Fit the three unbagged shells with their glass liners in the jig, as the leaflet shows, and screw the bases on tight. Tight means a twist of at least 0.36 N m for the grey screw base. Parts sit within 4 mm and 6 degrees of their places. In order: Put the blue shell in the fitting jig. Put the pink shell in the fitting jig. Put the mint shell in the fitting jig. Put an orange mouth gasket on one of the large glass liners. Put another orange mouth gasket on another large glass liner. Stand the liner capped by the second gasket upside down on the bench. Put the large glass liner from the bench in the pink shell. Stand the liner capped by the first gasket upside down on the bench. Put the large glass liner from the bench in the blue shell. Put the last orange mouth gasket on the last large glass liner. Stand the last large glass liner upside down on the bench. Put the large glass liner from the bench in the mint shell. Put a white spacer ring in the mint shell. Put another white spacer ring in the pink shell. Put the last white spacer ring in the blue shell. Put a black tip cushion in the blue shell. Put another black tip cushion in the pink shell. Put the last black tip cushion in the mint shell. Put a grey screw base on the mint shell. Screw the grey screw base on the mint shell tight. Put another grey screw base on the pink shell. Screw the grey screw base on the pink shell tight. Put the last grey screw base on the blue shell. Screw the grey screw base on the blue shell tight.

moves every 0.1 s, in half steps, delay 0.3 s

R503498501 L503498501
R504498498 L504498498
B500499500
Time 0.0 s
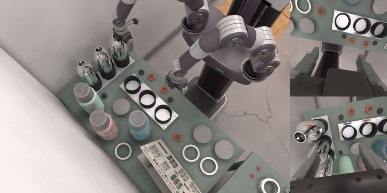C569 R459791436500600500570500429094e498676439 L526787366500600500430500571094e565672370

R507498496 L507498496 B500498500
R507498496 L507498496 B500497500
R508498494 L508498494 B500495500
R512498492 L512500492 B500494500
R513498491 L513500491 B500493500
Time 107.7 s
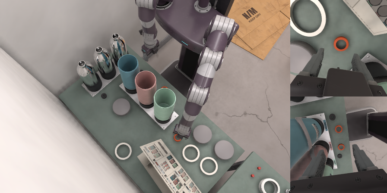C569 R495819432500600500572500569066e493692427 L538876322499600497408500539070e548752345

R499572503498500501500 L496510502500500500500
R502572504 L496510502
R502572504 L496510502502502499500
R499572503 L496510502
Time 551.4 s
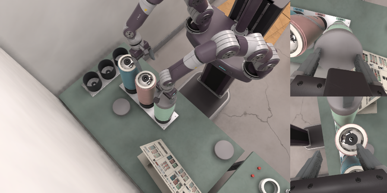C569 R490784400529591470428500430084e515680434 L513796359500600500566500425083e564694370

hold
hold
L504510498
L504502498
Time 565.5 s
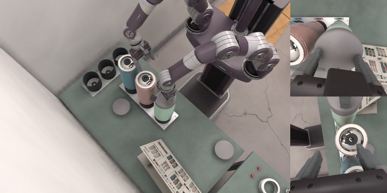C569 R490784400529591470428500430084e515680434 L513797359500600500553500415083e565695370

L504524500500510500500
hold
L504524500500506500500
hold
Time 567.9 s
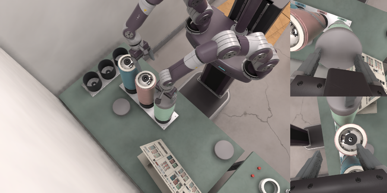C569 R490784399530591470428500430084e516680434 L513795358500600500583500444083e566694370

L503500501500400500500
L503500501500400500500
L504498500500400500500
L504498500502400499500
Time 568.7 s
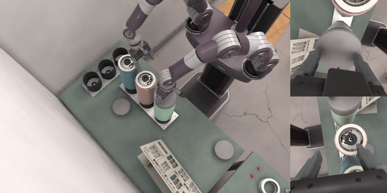C569 R490784399530591470428500430084e516680434 L513795358500600500562500578083e566693371

L503506501500470500500
L503512501
L502514499
L504514498
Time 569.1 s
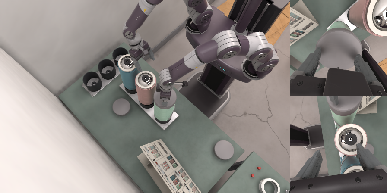C569 R490784399530591470428500430084e516680434 L513795358500600500508500600083e566694371

L504514500
L504518498500500500500
hold
hold
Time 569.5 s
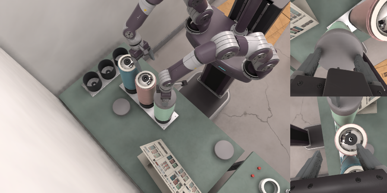C569 R490784399529591470428500430084e515680434 L513797358500600500504500600083e565695370

L504520498500502500500
L505520497500512500500
L505522497500524500500
L504522498500530500500
L504524498500532500500
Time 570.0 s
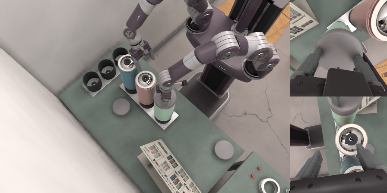C569 R490784400529591470428500430084e515680434 L513797358500600500504500600083e565695370

L501500497500496500500
hold
hold
hold
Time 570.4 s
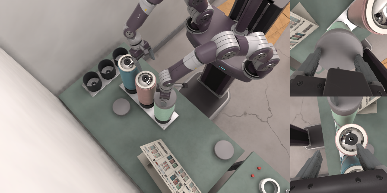C569 R490784400529591470428500430084e515680434 L513797358500600500521500598083e565695370

hold
hold
L502500499
L502502499
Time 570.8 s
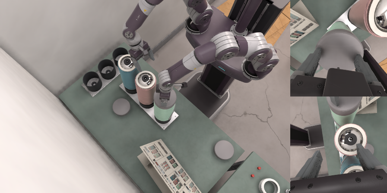C569 R489784399530591470428500430084e515680434 L512797358500600500513500599083e565695370

L504508503
L505514502
L505524502
L505532502
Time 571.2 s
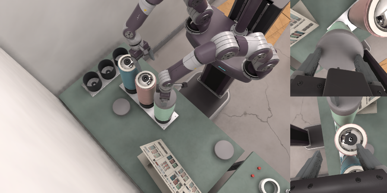C569 R490784399530591470428500430084e515680434 L512797358500600500514500599083e565695370

L505536502
L505538502
hold
hold
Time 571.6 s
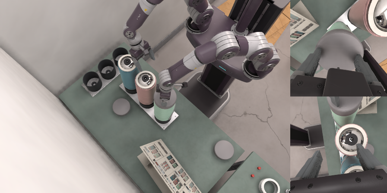C569 R490783400529591470428500430084e515680434 L513797358500600500514500599083e565695370

hold
L504536500
L504534500
L504532500
L505532502500504500500
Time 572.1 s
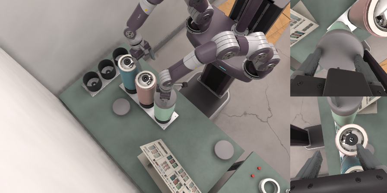C569 R490784400529591470428500430084e515680434 L513797358500600500514500599083e564695370

L505532502500508500500
L505530502502510499500
L504532500502510499500
L507532501500510500500
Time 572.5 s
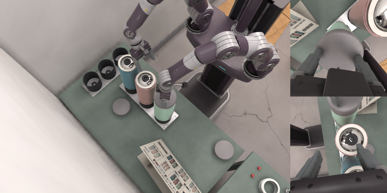C569 R490784400529591470428500430084e515680434 L513797358500600500514500599083e565695370

L499500498500500500500
hold
hold
hold
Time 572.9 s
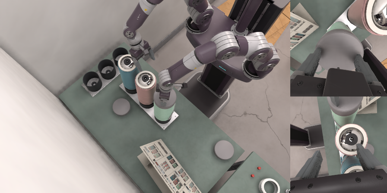C569 R490784400529591470428500430084e515680434 L512797358500600500519500598083e565695370

hold
hold
L504498500
L505496502
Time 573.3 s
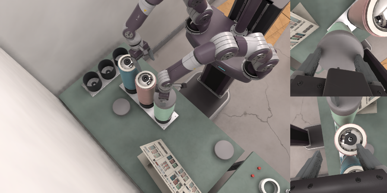C569 R489784399530591470428500430084e516680434 L512797358500600500517500598083e565695370

L508496503
L510498502
L507500501
L504504500
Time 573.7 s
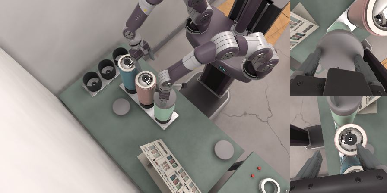C569 R490784399530591470428500430084e516680434 L512797358500600500518500598083e565695370

L503506501
L503506501
hold
hold
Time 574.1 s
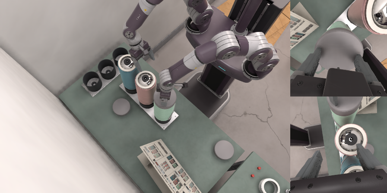C569 R490784399530591470428500430084e516680434 L513797359500600500518500598083e565695370

L503506501500496500500
L503506501500492500500
L504506500500490500500
L504506498500490500500
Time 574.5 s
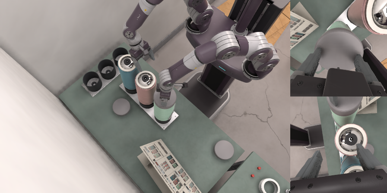C569 R490784399529591470428500430084e515680434 L513797359500600500518500598083e565695370

L504506498500490500500
L504506500500488500500
L504506500500488500500
L504506498500490500500
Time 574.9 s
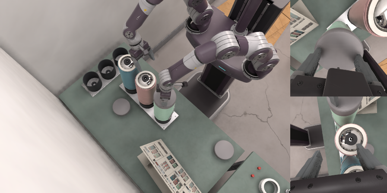C569 R490784399529591470428500430084e515680434 L513797359500600500512500599083e565695370

hold
L504506500500496500500
hold
hold
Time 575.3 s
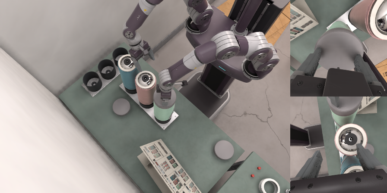C569 R490784399530591470428500430084e515680434 L513797359500600500505500600083e565695370

hold
L504514498
L504524498500500500500
L503532496
L503536496
L503538496
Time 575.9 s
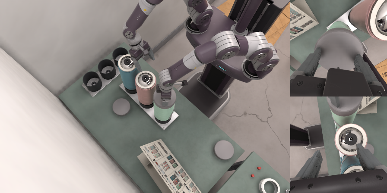C569 R490784399529591470428500430084e515680434 L513797359500600500505500600083e565695370

L502538495
L502536495
L503534496
L503532496500502500500
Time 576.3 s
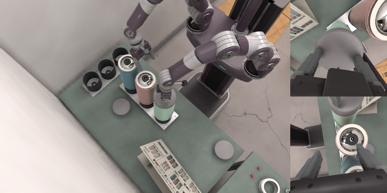C569 R490783400529591470428500430084e515680434 L513797359500600500505500600083e564696370

L503532496500504500500
L503532496500506500500
L503532496500506500500
L503532496500506500500
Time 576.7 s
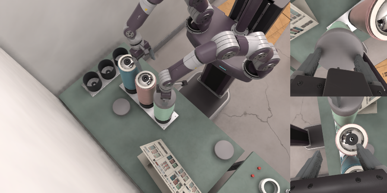C569 R490784400529591470428500430084e515680434 L513797359500600500505500600083e564696370

L503532496500506500500
hold
hold
L501532497500504500500
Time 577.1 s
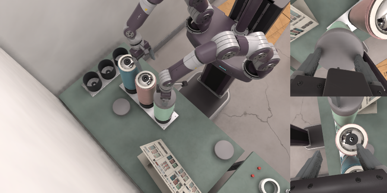C569 R490783400529591470428500430084e515680434 L513797359500600500508500600083e564696370

L501532497500506500500
hold
L503534496500506500500
L503534496500506500500
hold
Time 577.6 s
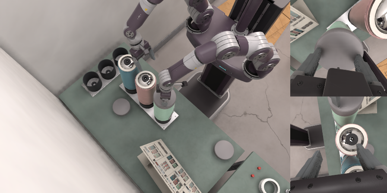C569 R490783400529591470428500430084e515680434 L513797358500600500509500600083e564696370

hold
hold
hold
hold
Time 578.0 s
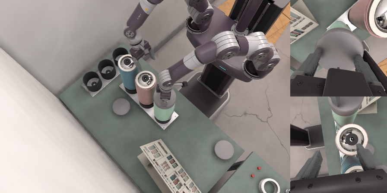C569 R490783400529591470428500430084e515680434 L513797358500600500511500599083e564696370

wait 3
L501522497
R496498497 L501508497
R499494498 L501484497
R502492499500500500503 L503460496501502502503
R505492497 L512448492499508503500
R510494493500500500495 L523454484498514501492
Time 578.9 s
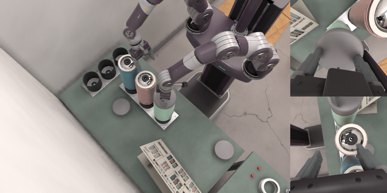C569 R490783400529591470428500430084e516680434 L513797358500600500511500599083e565695370

R512498485 L534464469500524500500
R513500478 L542470454500532500495
R515500472 L549480446500536500500
R517500471498500501497 L551488445499534498500
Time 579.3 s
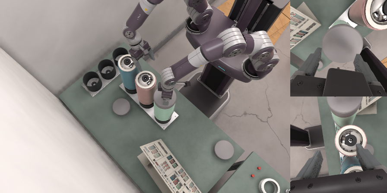C569 R490782398530591470428500430082e516679434 L515787355499600500519500598078e570690370

R517498471 L551494449499528498500
R519498470 L548496453499522498500
R518498469500500500500 L546498454499520498500
R518498466500500500497 L546502454500520500503
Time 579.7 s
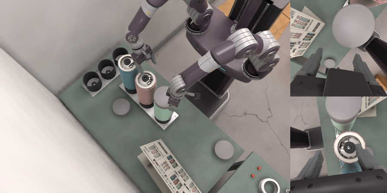C569 R493783392530591470428500430079e518679432 L525783344499600500543500590076e577685366

R519500463500500500507 L548502453498518501500
R522500460 L551500451497516499494
R523498457 L553498450499516498500
R525498456 L554498452499516498500
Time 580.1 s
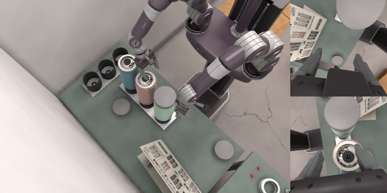C569 R497782385530591470428500430076e519679428 L535783334499600501557500582079e582683361

R526500455 L553500450500514500500
R526500453498500501497 L551502449500512500500
R526500451498500501507 L549502450499510498500
R526498453 L545500452497508499503
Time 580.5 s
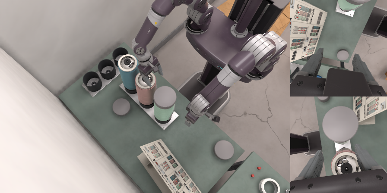C569 R501782376530591470428501430076e521680424 L546783323500600500566500575074e588681357

R520498465 L535498464497506499500
R513498478 L523498479499504498495
R506500490 L510498493
R502500499500500500503
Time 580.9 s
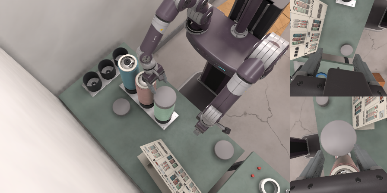C569 R507783365529591470428500430073e524681418 L556784313499600500572500570077e592681352

hold
R501498502500500500496 L501498502
R501498502
hold
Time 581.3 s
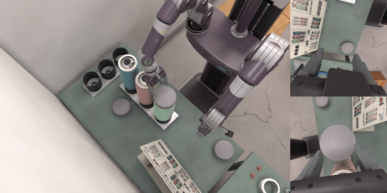C569 R508783363529591470428500430076e525682416 L558784311500600500572500569072e593681350

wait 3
R502500504
R500500504 L499500503
hold
hold
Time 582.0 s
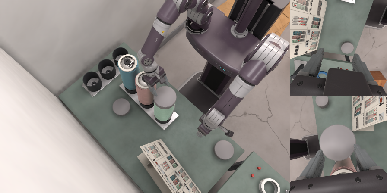C569 R508783363529591470428500430072e525682416 L558783311500600500572500569072e593681350

hold
B499503500
B495511500
B490522500
B485533500
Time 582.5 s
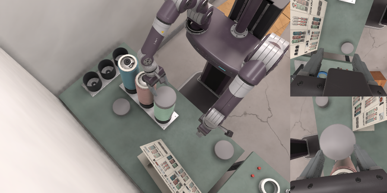C569 R507783363529591470428500430072e524682416 L557784311500600500572500569072e593681350

B481543500
B477551499
B475555499
B474558500
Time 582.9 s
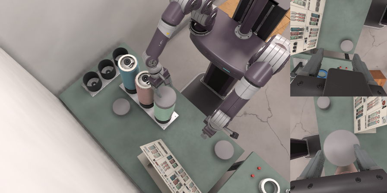C569 R515783360530591470428500430072e533682413 L565784308501600500572500569072e602681347

B473559500
B474556500
B477550500
B480544500
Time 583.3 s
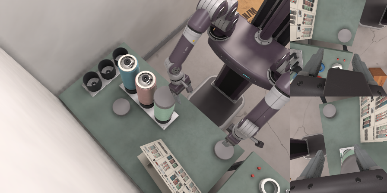C569 R540783351529591470428500430072e557682404 L590784298500600500572500569072e626681337

B484535499
B489524499
B495513500
hold
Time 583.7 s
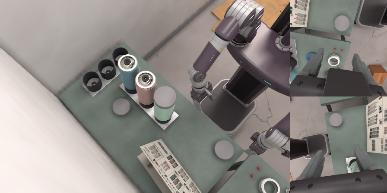C569 R563783341529591470428500430072e579682395 L613784289500600500572500569072e648681328

hold
L499498503
hold
hold
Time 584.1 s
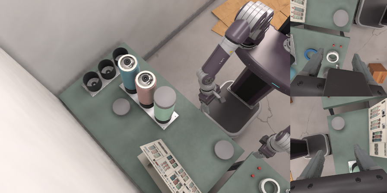C569 R569783339529591470428500431072e586682392 L619784286500600500573500569072e655682326

hold
hold
hold
R501500502 L501500502
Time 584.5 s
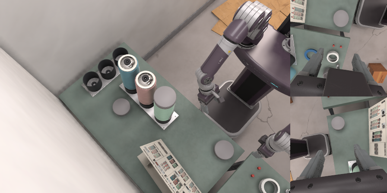C569 R569783339529591470428500431072e586682392 L619784287500600500573500569072e655681326

R501510502e500512500 L501510502e499512498
R503526501e500530500 L503526501e500530500
R501540502e500542500 L501540502e500544500
R501544502e499546498 L501544502e499546498
